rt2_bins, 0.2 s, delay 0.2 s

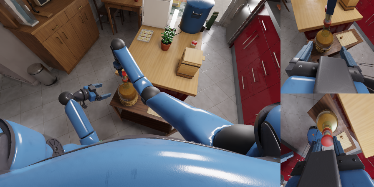R 591 95 1148, 0 0 -100, 69 -72 0, 39. L 469 224 1124, 53 -63 -57, -77 -64 0, 94. Camera 95 -3 1752, 47 -2 -88, -4 -100 0

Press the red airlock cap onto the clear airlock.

0 128 128 123 128 128 128 174 128 128 128 128 128 128 0
